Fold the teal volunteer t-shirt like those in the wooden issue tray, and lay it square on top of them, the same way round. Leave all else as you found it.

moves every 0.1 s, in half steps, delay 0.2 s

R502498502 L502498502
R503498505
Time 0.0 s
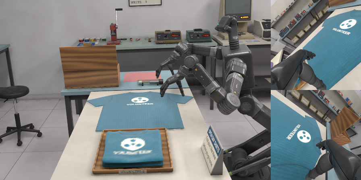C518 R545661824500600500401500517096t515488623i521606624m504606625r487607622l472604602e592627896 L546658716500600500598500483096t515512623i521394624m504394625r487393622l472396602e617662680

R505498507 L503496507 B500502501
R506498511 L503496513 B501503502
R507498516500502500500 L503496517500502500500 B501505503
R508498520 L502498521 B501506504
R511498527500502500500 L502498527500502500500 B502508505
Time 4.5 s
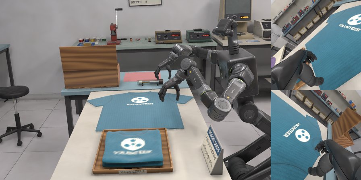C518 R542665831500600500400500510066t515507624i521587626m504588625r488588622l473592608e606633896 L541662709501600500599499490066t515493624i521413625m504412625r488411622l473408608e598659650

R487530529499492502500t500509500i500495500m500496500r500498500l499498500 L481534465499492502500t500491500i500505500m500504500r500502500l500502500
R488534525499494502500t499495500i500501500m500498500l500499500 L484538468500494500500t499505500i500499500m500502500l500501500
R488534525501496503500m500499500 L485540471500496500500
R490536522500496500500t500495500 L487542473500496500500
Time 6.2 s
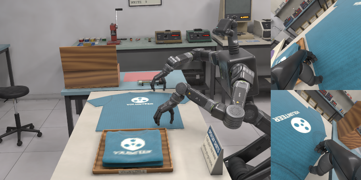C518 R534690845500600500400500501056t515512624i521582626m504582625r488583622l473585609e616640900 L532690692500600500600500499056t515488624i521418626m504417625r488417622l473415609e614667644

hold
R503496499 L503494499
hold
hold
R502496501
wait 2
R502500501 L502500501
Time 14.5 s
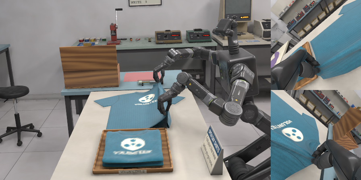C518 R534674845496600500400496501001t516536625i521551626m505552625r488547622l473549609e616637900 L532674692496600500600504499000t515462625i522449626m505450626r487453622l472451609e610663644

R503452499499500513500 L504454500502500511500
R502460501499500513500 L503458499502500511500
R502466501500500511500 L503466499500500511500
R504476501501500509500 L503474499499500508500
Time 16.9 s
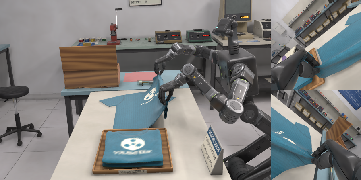C518 R534660845483598500402483501001t516536625i521551626m505552626r488547622l473549609e620634902 L532661692483598500598517499000t515462625i522449626m505450626r487453622l472451609e610659642

R502464501500500506500 L502462501500500506500
R502454501500500506500 L504452501500500506500
R503446503499500508500 L504448501501500509500
R503442503501500509500 L504442501501500509500
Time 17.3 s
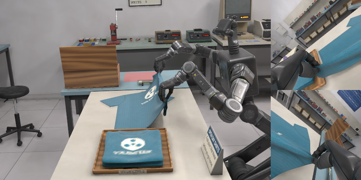C518 R534657845481598500402481501001t516536625i521551626m505552626r488547622l473549609e620633902 L532657692481598500598519499000t515462625i522449626m505450626r487453622l472451609e609658643

R504442501501500509500 L502442501501500509500
R502442501501500509500 L502440501499500508500
R501442503501500509500 L502442501499500508500
R501442503501500509500 L504442501501500509500
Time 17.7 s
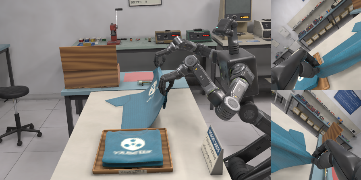C518 R534645846475597500403475501001t516536625i521551626m505552626r488547622l473549609e619631902 L532645692475597500597525499000t515462625i522449626m505450626r487453622l472451609e605655644

R504442501499500508500 L504442501501500509500
R504442501499500508500 L502442501501500509500
R504440501501500509500 L502442501499500508500
R504442501501500509500 L503442499501500509500
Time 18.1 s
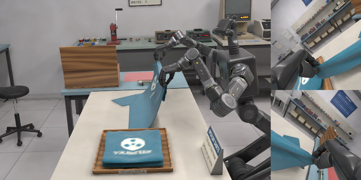C518 R533636846470595501405470501001t516536625i521551626m505552626r488547622l473549609e618629901 L532636692470595500595530499000t515462625i522448626m505450626r487453622l472451609e601651645

R502442501501500509500 L504442501501500509500
R503442503501500509500e493478495 L504442501501500509500
R503442503501500509500 L504442501499500508500
R504442501499500508500 L502442501498500510500
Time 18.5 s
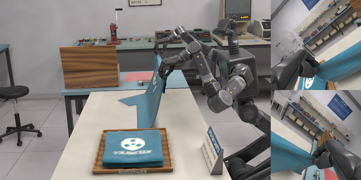C518 R533624846464593500407464501001t516536625i521551626m505552626r488547622l473549609e616626900 L531624693465594501594535499000t515462625i522448626m505450626r487453622l472451609e597646647

R502442501499500508500 L502442501500500511500
R502442501501500509500 L502444501501500509500e496462500
R504442501501500509500 L504444501501500509500e502456494
R504442501501500509500 L504442500501500509500e501458496
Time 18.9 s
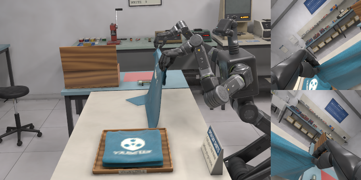C518 R533612847459591500409459501001t516536625i521551626m505552626r488547622l473549609e615622899 L531612693458591500591542499000t515462625i522448626m505450626r487453622l472451609e593641649

R504442501501500509500 L504442500501500509500e491468507
R502442501500500511500 L502440501501500509500
R504444501500500511500 L502442501501500509500
R503444503501500509500 L504442501498500510500
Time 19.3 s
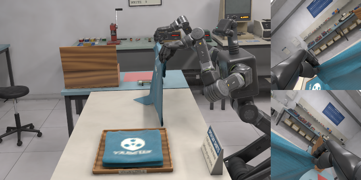C518 R533601847454589501411454501000t516536625i521551626m505553626r488547622l473549609e612619897 L531601693453588501588547499000t515462625i522448626m505450626r487453622l472451609e592633649

R504440501501500509500 L504442501498500510500
R504442501499500508500 L504444501501500509500
R504442501501500509500 L502444501501500509500
R504442501501500509500 L504442501501500509500
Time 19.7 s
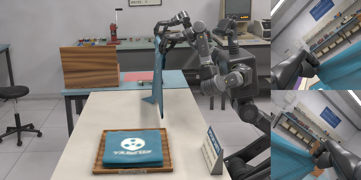C518 R533590848448585501415448501000t516536625i521551626m505553626r488547622l473549609e610615896 L531590694448585500585552499000t515462625i522448626m505450626r487453622l472451609e589627652

R504442501501500509500 L504442501500500511500
R504442501501500509500 L504442500501500509500
R504444501501500509500 L504444501501500509500
R504442501500500511500 L504442501501500509500
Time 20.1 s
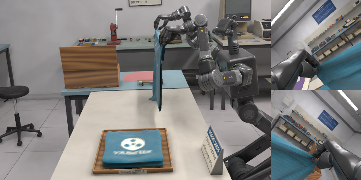C518 R533580848444583501417444501000t516537625i521551626m505553626r488547622l473549609e607611893 L531580694444583501583556499000t515462625i522448626m505450626r487453622l472451609e587621655

R504444501498500510500 L504444501498500510500
R504448501499500508500 L503450499499500508500
R504456501500500506500 L502456501499500508500
R502466501500500504500 L502466501
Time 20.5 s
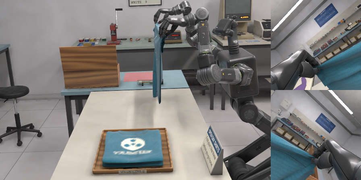C518 R533568848438579500421438501000t516537625i521551626m505553626r488547622l473549609e606607890 L531568694439579501579561499000t515462625i522448626m505450626r487453622l472451609e586614659

R502476501500500504500 L504476500500498504500
L504486500
R504494500
hold
